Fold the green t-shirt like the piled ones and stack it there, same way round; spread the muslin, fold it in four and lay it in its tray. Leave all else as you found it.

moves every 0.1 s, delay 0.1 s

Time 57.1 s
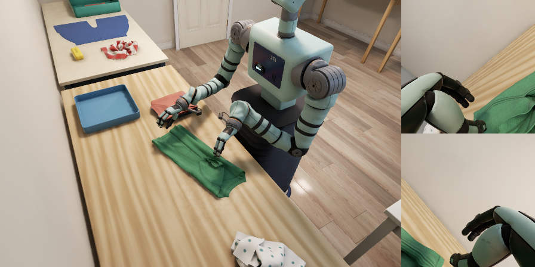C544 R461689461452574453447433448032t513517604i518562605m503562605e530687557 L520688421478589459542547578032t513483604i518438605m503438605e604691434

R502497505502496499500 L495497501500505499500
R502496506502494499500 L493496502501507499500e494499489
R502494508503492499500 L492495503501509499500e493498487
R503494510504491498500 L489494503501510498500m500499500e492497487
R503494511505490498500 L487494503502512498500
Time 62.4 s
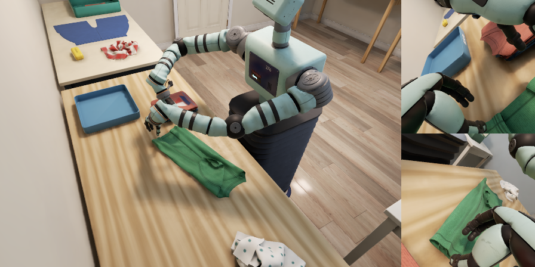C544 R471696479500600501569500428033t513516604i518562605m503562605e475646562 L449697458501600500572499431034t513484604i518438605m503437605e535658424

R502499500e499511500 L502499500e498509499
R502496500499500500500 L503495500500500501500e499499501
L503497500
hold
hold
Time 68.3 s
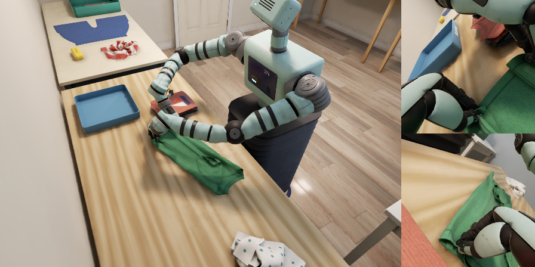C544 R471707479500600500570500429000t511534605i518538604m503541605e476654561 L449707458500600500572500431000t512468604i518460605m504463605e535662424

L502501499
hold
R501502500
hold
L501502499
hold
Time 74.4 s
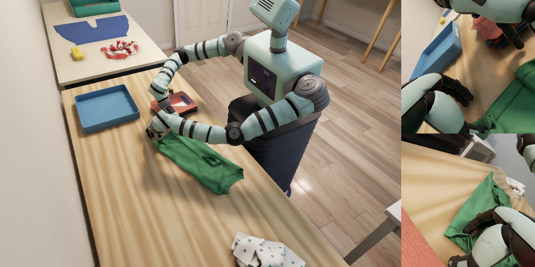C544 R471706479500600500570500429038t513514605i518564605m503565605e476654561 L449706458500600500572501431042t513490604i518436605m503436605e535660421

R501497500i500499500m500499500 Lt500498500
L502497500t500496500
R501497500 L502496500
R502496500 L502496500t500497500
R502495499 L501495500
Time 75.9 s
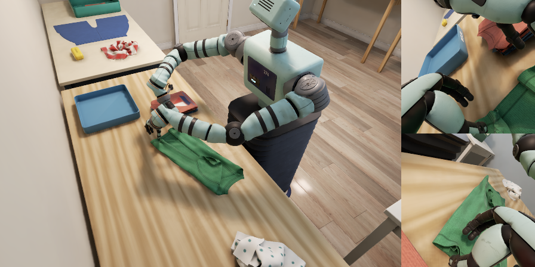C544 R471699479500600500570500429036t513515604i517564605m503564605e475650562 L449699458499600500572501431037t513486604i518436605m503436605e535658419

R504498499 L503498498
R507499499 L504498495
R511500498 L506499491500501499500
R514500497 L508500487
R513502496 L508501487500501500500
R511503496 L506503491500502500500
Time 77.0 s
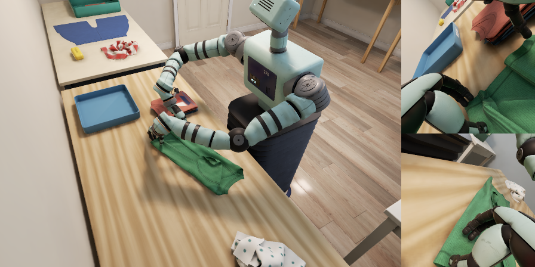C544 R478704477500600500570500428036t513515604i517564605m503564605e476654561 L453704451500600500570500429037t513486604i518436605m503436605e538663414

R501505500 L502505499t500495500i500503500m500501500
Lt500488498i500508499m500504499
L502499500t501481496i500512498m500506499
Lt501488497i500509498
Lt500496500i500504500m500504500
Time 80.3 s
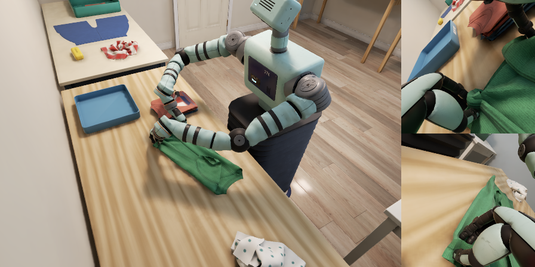C544 R478707476500600500570500428013t513526605i518550606m504552605e477656561 L453707451500600500570500429001t514466602i518452604m502452604e538663415

Rt500506499i500493499m500496500 Lt505467479i498525486m503513494
R500503501t500506500i500492499m500496501 Li498526486
Rt500506499i499492498m500496500 Lt505466478
Rt500507499m500500501
Rt501511496i499493497m500497499
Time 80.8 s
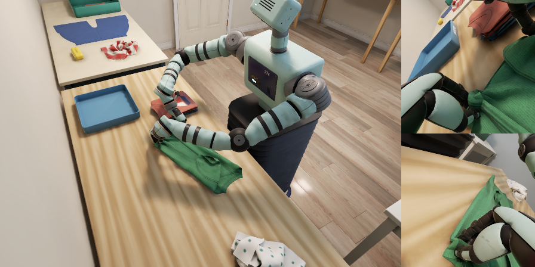C544 R478707476500600500570500429004t512529605i518544606m504547605e477656561 L453707451500600500570500429001t515466602i518453605m508453604e538663415

Rt503527488i498482492m500492496 L502502499m496513493
Rt506539476i497473484m500487493
R500502500t507541473i496471482m501486493
Lt505465478i498526485m500514493
Rt508541473i497471482 L501502499t505465477
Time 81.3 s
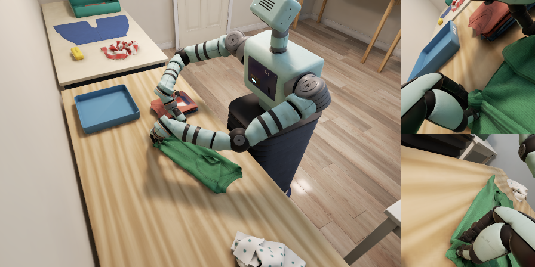C544 R478707476500600500570500429000t511531605i518542606m501545604e477656561 L453707451500600500570500429001t514466602i518453605m503453605e538663415

Rt508542473
R500503500i496471481 Lt506464477i498527485
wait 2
Li498528484m504514493
Lt506463476
hold
R501502500 L501502499
Lm503515492
R500503500
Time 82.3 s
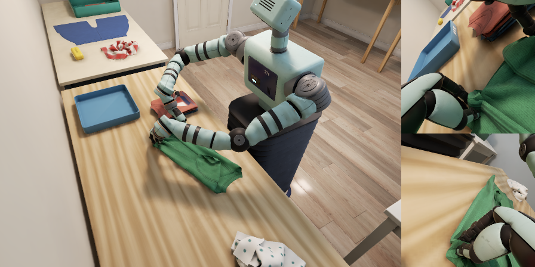C544 R478707476499600500570500429000t511531605i518543606m501545604e477656561 L453707451500600500570500429000t514466603i518452606m502454605e538663415

hold
Lt505463475i498529483
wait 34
L501502499
hold
hold
hold
hold
hold
hold
hold
R501501500 L501500499
R501498500 L501497499500501500500
R501494499 L502493499500501501500
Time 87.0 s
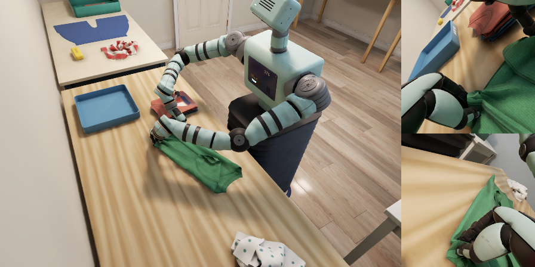C544 R478707477500600500570500429000t511531605i518543606m501545605e477655561 L453706451500600500570500428000t515465603i518452606m504454606e538663415

R502488499501501500500m504486493 L503488499501500502500
R503482498 L504482498
R505478497502500501500 L505477498502500502500
R506475495502499502500 L506474496502500502500
R507473493 L508474493503500502500
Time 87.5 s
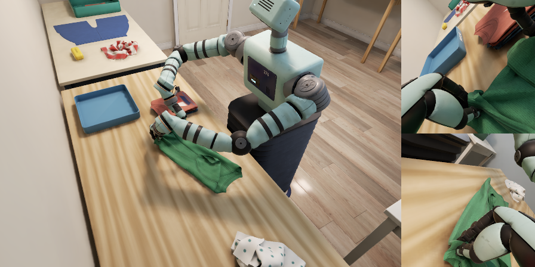C544 R479697475498600502570503428000t511531605i518542606m501545605e474650560 L454697450497600502570504428000t515465603i518452606m504454606e540662410

R509473491502500501500 L510473491503500502500
R510474489 L511474490503500502500
R512475488502500501500 L512475488503500502500
R514476487502500502500t508542472 L514476487502501502500
R515477485 L516477485502501502500
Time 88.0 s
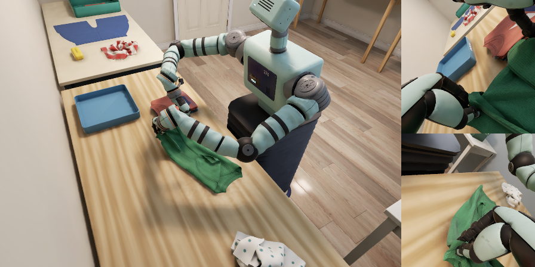C544 R484684470495600506569508428000t511531605i518542606m501545605e471642554 L460683444492599507569510429000t516465603i518452606m504454606e544661400

R516479483501500501500 L517479484503500502500
R517481483502500501500 L517482483503500502500
R518483482502500501500 L518483482503500502500
R519485481501500502500 L519484481503500502500
R520487480501500502500 L520486480503500502500
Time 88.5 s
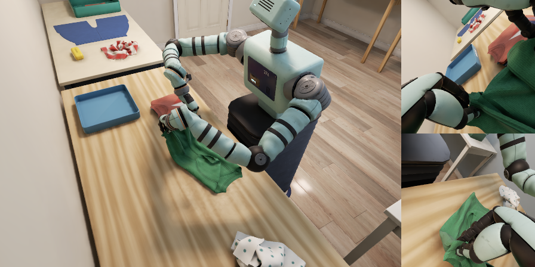C544 R494674460492599509569512429000t511531605i518542605m501545605e468635542 L469673435487598512569518430000t516465603i517452606m504454606e553662389

R521488479501500501500 L520489479503500502500
R520490479501500501500 L520491479503501502500
R519493481501500501500 L519494482502501501500
R517495484501500501500 L517496484502500501500
R514497488501500501500 L514497487502500501500
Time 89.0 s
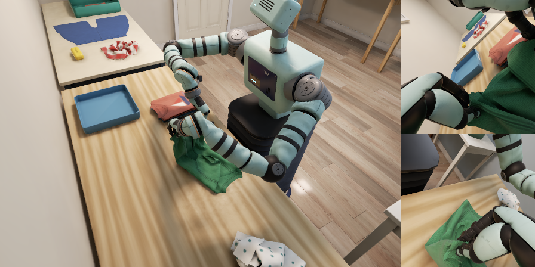C544 R504670449490599512569515429000t511531605i518542605m501545605e469631528 L479669424483597517568524430000t516465603i517451606m504454605e564663381

R511498490 L511498490501500501500
R507499493 L507499494
R504499497500500501500 L504499497
R502499500 L502499499
hold
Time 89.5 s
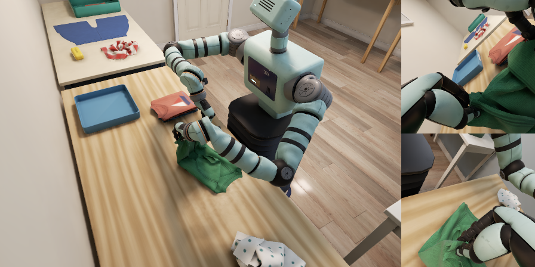C544 R507670446489599512569517429000t511531605i518542605m501545605e469630523 L483669421482597518568525431000t516465603i517452606m504454605e568664379

hold
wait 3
L500499502
R500499502
hold
R501498501
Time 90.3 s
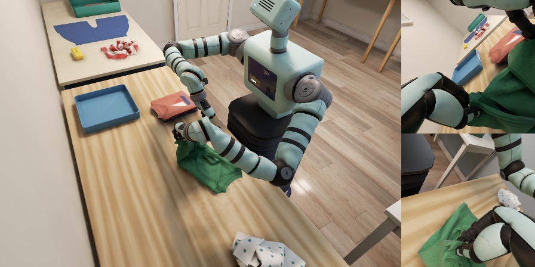C544 R507670446489599512569517429000t511531605i518542605m501545605e469631523 L483669421483597518568525431000t516465603i517451606m504454605e568664379

hold
hold
hold
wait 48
R504497499 L503496498501500501500
R507495497 L506495496
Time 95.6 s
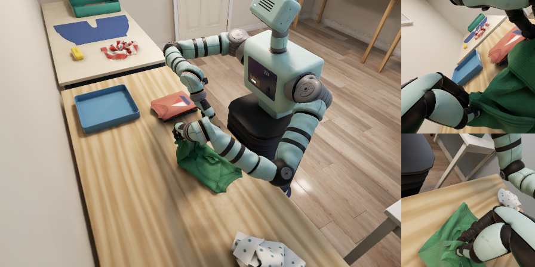C544 R508670446489599512569517429000t511531605i518542605m501545605e469630523 L483669421482597518567525431000t516465603i517452606m504455605e568664379

R509496494 L508497494501500501500e507504500
R510498492500500501500 L510499492502500501500e509506499
R511500490501500501500 L512501489502500501500e512506497
R513502487501500501500 L514502486501500501500
R516504484501500501500 L516503484502500502500
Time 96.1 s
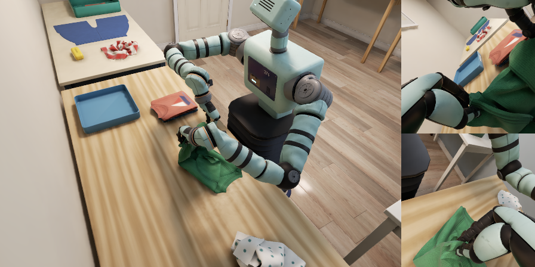C544 R513670440487598513568518430000t511531605i518542605m501545605e471629515 L489669415480596521567529431000t516465603i517451606m504455605e575666377

R518506483501500501500 L517506483502500502500
R518507483501500502500 L518508483502500502500
R517508484 L517509484502501502500
R516510485501500501500 L516510486502501502500
R515512486501500502500 L515512487502500502500
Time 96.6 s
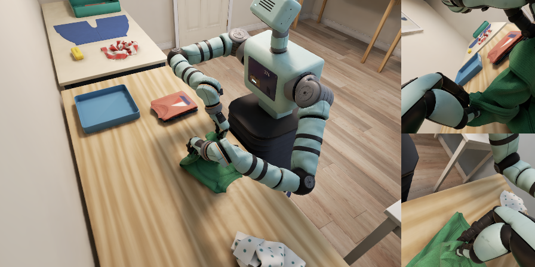C544 R523675431485597517568522430000t511531605i518542605m501545605e477630503 L498675406476594525565535432000t516465603i517451606m504455605e588671376

R514513487 L514513487502500502500
R513514488501500501500 L513515488502500502500
R511516490501500502500 L512516489502500501500
R511516491501500502500 L511517490502500501500
R510517492 L510518492502500502500
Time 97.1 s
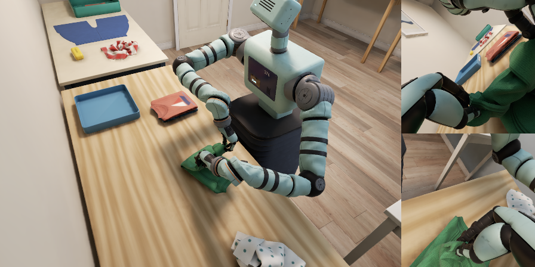C544 R529684424482596519567526431000t511531605i518542605m501545605e484634493 L505684399472592529564540434000t516465603i517452606m504455605e598676378

R509518493500500501500 L508518493502500502500e508514511
R507520494501500502500 L507520494502500502500
R505520495 L506520496502500502500
R504517497501500501500 L505518497
R504515499 L503515499501500501500
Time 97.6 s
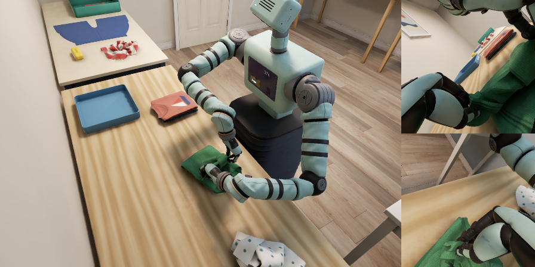C544 R533695420480596522567529432000t511531605i518542605m501545605e489640489 L508695395469589533562545436000t516465603i517452606m504455605e602682384

R502513500500500501500 L502512500501500502500
R501510501 L501510500t503464475
R500506501500500501500 L501506501
R501503501 L501503501500500500500
hold
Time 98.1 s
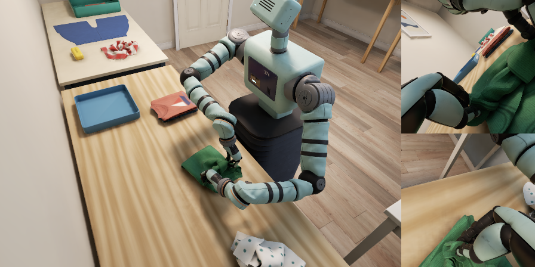C544 R533701420479595522566531432000t511531605i518542605m501545605e490643488 L509701395467588534561547436000t517465603i517452606m504455605e603685386

Li498530482
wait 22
Lt502463475
hold
hold
hold
hold
hold
hold
Lm501513492
hold
hold
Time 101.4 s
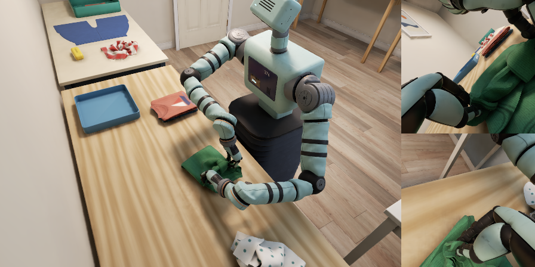C544 R533701420479595522566531432000t511531605i518542605m501545605e490643488 L509701395467588534561547436000t518465603i518452606m502457604e603685386

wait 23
R500498501t507539476i496474484m504488493 Lt500466478i498528484m502510494
Rt504522490i499490494m503498497 L500497502t497483491i499513493m501499498
R500497501t502496499i500513501m503512500 Lt495509500i500494499m501485501
Rt501484500i499520500m503516500 L500497501t494520501i500485499m500485500
R501497502t500481500i497521499m502517501 Lt494522501i501485500m500481501
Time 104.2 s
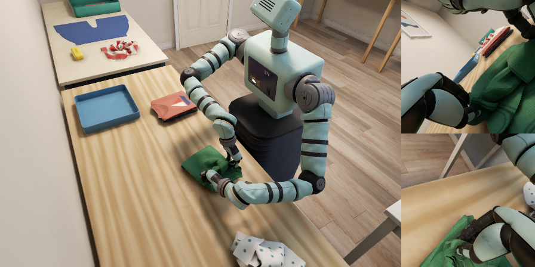C544 R533700420479595522566531432006t513531604i520548606m503551604e490643488 L509700395467588534561547436006t516468603i517449605m503449604e603685386

Rt500485500i498513499m501510500 L501497501t497516501m500489501
Rt500495500i499504500m500504500 Lt499506500i500497500m500495501
R500497501 L501497501t501500500
R501497500m499499500 Lt501499500m500501500
L501498500
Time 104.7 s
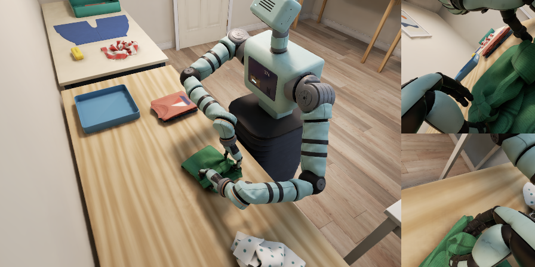C544 R533700420479595522566531432036t513515604i517564605m504564605e490643488 L509700395467588534561547436037t513485604i518436605m503436606e603685386

R501499501
R501499501
hold
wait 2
R500499502499500499500 L501498501498500498500
R500499502497500497500 L500499502496500496500
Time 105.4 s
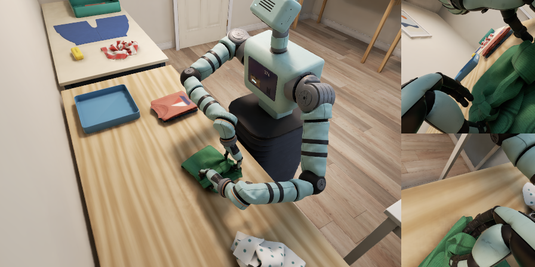C544 R534700419479595522566530432035t513515604i517563606m503563605e490643488 L509700394468589534562547436036t513485604i518437605m503437605e603684385

R500499502495500496500 L500499502494499495500
R500499501494500495500 L500499502492499493500
R500499501493500494500 L500498501490500491500
R500499501493500494500 L500498501490500490500
R501500501493500494500 L501499501490500490500
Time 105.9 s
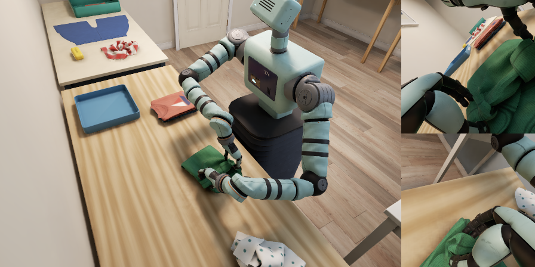C544 R534700419488599512569517429035t513515604i517563606m503563605e487649494 L509700394480596520567528431036t513485604i518437605m503437605e601679380

R502499500494500495500 L502499500492500492500
R503499499496500496500 L503498499494500495500
R505499497498500497500 L505498497496500497500
R507499494 L507498495497500498500
R508499493499500499500 L508499493498500498500
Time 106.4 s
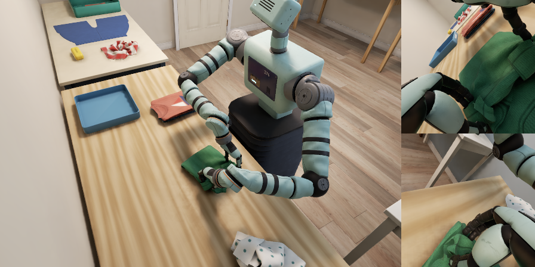C544 R536701417496600505570506429035t513515604i517563606m503563605e488653495 L511701392491599509570512429036t513485604i518437605m503437605e600674376

R509499492498500499500 L509499492498500498500
R509499492 L509499493498500498500
R509499493 L508498493
R509499493 L508498493
R508498493499500500500 L508499493e504500501
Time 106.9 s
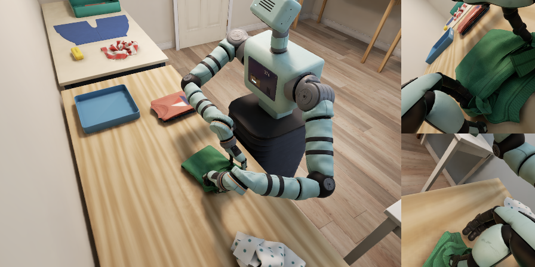C544 R540701413497600503570504428036t513515604i517563606m503563605e492653491 L516701388494600506570508429036t513485604i518437605m503437605e604672375

R508498493 L508499492e504501501
R508499493 L508499493
R507499495 L508499494
R506498496 L506498496
R504499497 L504498498
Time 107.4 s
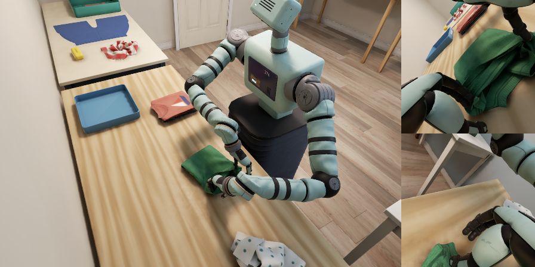C544 R545701408497600503570504429035t513515604i517563606m503563605e496653487 L520701383494600506570508429036t513485604i518437605m503437605e607671375

R502499499 L502498499
hold
hold
hold
hold
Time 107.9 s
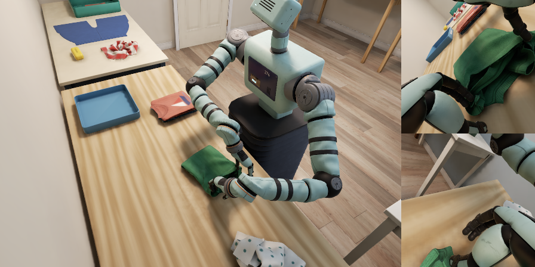C544 R545701407497600503570504428035t513515604i517563606m503563605e496653487 L521701382494600506570508429036t513485604i518437605m503437605e608671374

hold
L501499501
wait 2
R502497500 L501497501
R503496499 L502497500499500499500
R504494497500501500500 L504495498
R505491496500503500500 L505493496
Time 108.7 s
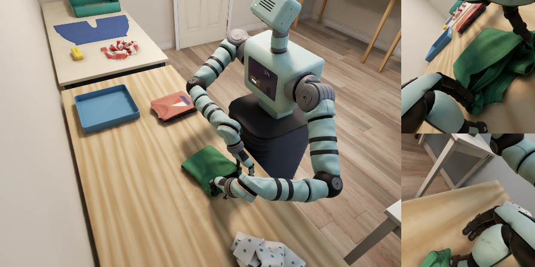C544 R546700406497600503569504428035t513515604i517563606m503563605e497652486 L521700382495600505570507429036t513485604i518437605m503437605e608670374

R504486498499505499500 L504490497
R502482500499506499500 L503487499499500499500
R499478503498508499500 L501483501
R496475506498511499500 L498480503498499499500
R494478508499513498500 L497479505498498498500
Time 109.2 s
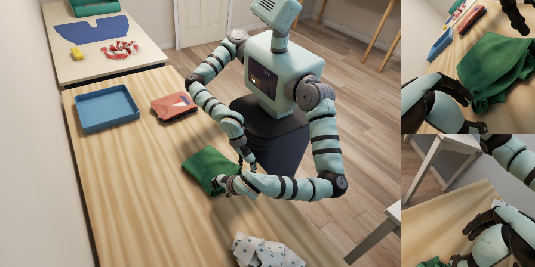C544 R546690406499600501558501419035t513515604i517563606m503563605e493647486 L522693381497600503571505429036t513485604i518437605m503437605e608665371

R493483510499514499500e489494509 L496480506498498498500
R490485513499515500500 L494482508499498499500
R487487516500516500500 L492484511499498499500
R483489519501517500500 L489486514
R481491522501516500500 L486487516499499499500
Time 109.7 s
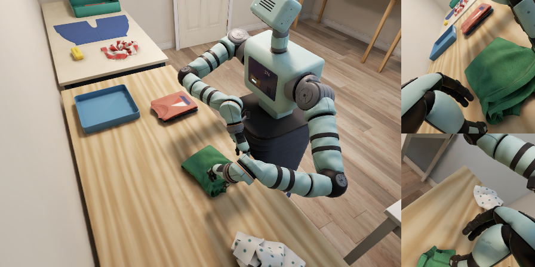C544 R540683413500600500532500405035t513515604i517563606m503563605e486642493 L518685385499600501573501432036t513485604i518437605m503437605e603660368

R482493522500514500500 L486490516499498499500e481500501
R484495519500511500500 L488492515
R489497514501507500500 L492494511
R494498509501504500500 L495496507
R497499505 L498498504
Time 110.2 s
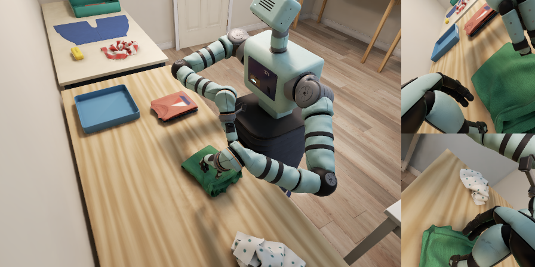C544 R532681421500600500514500401035t513515604i517563606m503563605e480640501 L512681391501600500574499433036t513485604i518437605m503437605e596660368

R499499502500501500500
hold
hold
B500500499
B496506491
B489516477
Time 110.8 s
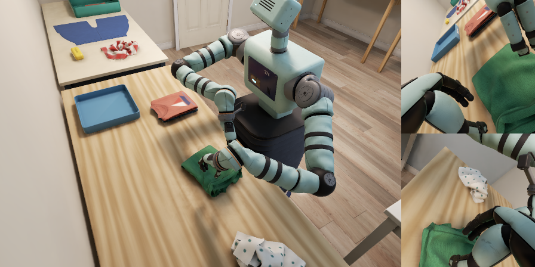C544 R531681422501600500512500401035t513515604i517563606m503563605e481640502 L511682392500600500574500433036t513485604i518437605m503437605e596660368

B482526461
R506498499 B477535448
B473542439
B471545434
B472545434
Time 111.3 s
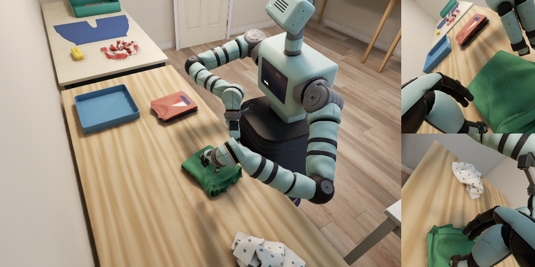C544 R537681423500600500494500400035t513515604i517563606m503563605e504640512 L513681397500600500560500420036t513485604i518437605m503437605e590660357

B474542439
B478535449
B483526461
B489515477
hold
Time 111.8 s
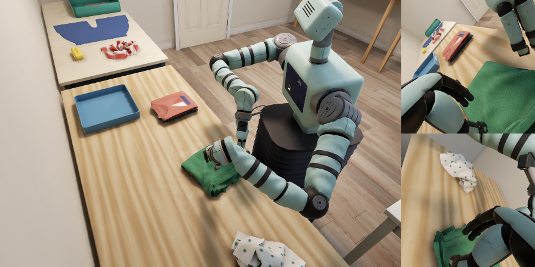C544 R543681422500600500475500403035t513515604i517563606m503563605e525640517 L514682401500600500544500410036t513485604i518437605m503437605e582660349

hold
hold
hold
hold
hold
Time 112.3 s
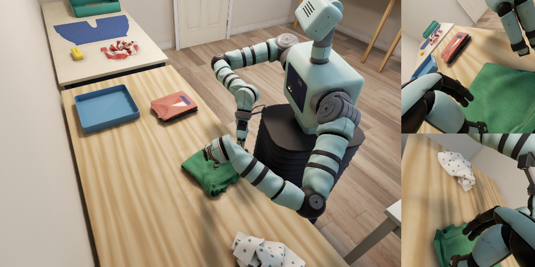C544 R543681423501600500474500403035t513515604i517563606m503563605e525640516 L513682402500600500544500410036t513485604i518437605m503437605e583660349

hold
hold
hold
hold
R502496501 L502496501e500493498
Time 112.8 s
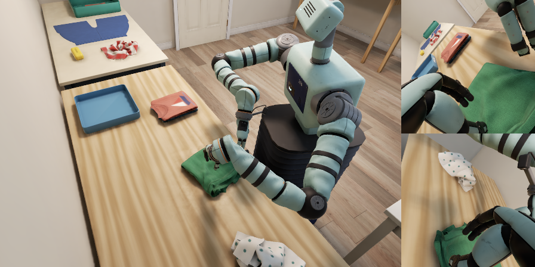C544 R543681423501600500474500403035t513515604i517563606m503563605e525640516 L513682402500600500544500410036t513485604i518437605m503437605e583660349

R502489501e501484501 L502489501e501473492
R502481501500500501500e503471501 L501480501500500501500e502457491
R502477501e506468502 L502476501e503455494
R501479501e507471502 L502479501e502461498
R500486501e505478502 L501486501e500471500
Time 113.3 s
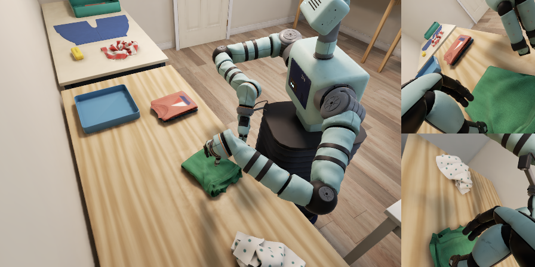C544 R543673423499600500475500403035t513515604i517563606m503563605e527626517 L514673402499600499544500410036t513485604i518437605m503437605e584639345

R499495501500500499500e502489501 L499495501500500499500e499484500
Re500498501
hold
hold
hold
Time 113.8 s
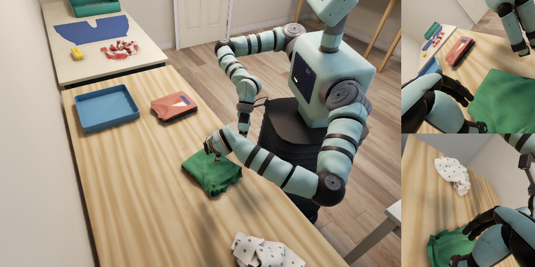C544 R543672423501600500475500403035t513515604i517563606m503563605e527623517 L513672402501600500544499410036t513485604i518437605m503437605e584635345

R502497502t500497500i500503500m500503501 Lt500503500i500497500m500497500
R501498503500502500500 L501498502
R499499503500504500500 L498499502t500502500
R497499504500505500500 L497499503
R496499506500506500500 L496499504
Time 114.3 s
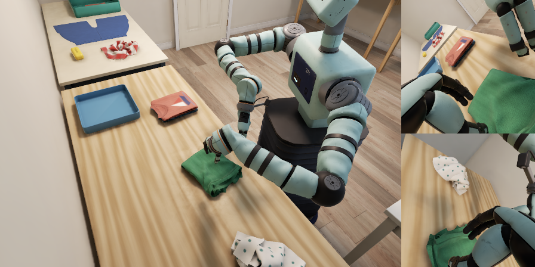C544 R542671424501600500471500404041t513513604i517566606m503566606e527623517 L513672403500600500543499410041t513487604i518434605m503434605e583635346

R496499507500508500500 L495499505
R495499508500510500500 L495500505
R493500509500511500500 L494500506
R492501509500513500500 L492501506499499500500
R491502510500515500500 L491502507
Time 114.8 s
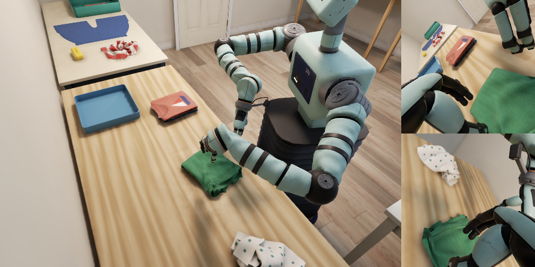C544 R539672427501600500454501411041t513512604i517566606m503566606e527623520 L509673405501600499544499410041t513487604i518434605m503434605e579637348

R490502510500515500500 L491502507
R490503510501515500500 L491502508
R491503510501516500500 L491503507
R491504510500516500500 L492504507
R490505509500516500500 L492504507499499501500
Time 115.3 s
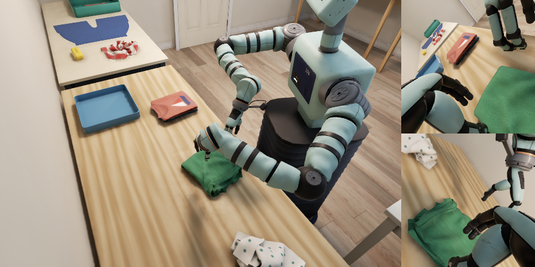C544 R533674432502600500430501429041t513512604i517566606m503566606e527623521 L503675408501600499544498410041t513487604i518434605m503434605e574639352

R490505509501516500500 L492505508
R491505508501516500500 L492505508
R491505508500516500500 L493505507
R491506507500516500500 L493505507499500500500
R491506507500516500500 L493506507
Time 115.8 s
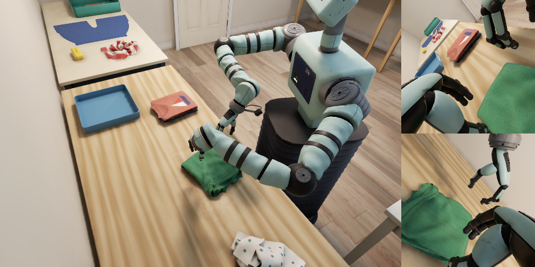C544 R527678436503600500411502454041t513512604i517566606m503566606e527623519 L498679411501600498545498411041t513487604i518434605m503434605e570641357

R491506507501516500500 L493506507
R490507507501516500500 L494506507500499500500
R491507506500516500500 L494506507
R491506506500516500500 L494507507
R491506506500516500500 L495507507499500500500
